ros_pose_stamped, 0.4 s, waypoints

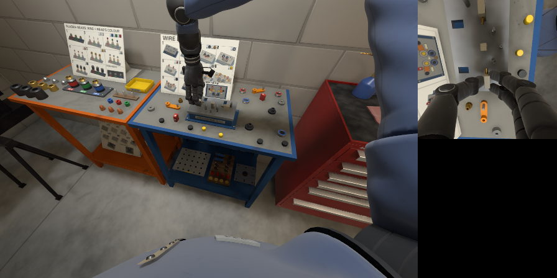R 735 1 99, 4 -5 -100, -90 43 -6, 6, tips 0 -16 176, 15 12 178, -15 14 178. Base. Camera 133 -8 536, 63 -4 -77, -7 -100 0
pose: {position: {x: 0.7346, y: 0.0008, z: 0.0989}, orientation: {x: -0.534, y: 0.845, z: -0.034, w: 0.002}}
gripper: {position: 0.0060}
thumb: {thumb_x: 0.0000, thumb_y: -0.0158, thumb_z: 0.1762}
index: {index_x: 0.0152, index_y: 0.0116, index_z: 0.1781}
middle: {middle_x: -0.0152, middle_y: 0.0139, middle_z: 0.1777}
base: {forward: 0.0000, left: 0.0000, turn_left: 0.000}

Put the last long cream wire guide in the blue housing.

pose: {position: {x: 0.7376, y: -0.0031, z: 0.0924}, orientation: {x: -0.535, y: 0.845, z: 0.007, w: -0.009}}
gripper: {position: 0.0000}
thumb: {thumb_x: 0.0000, thumb_y: 0.0010, thumb_z: 0.1692}
index: {index_x: 0.0152, index_y: -0.0021, index_z: 0.1720}
middle: {middle_x: -0.0152, middle_y: -0.0010, middle_z: 0.1717}
base: {forward: 0.0000, left: 0.0001, turn_left: 0.000}
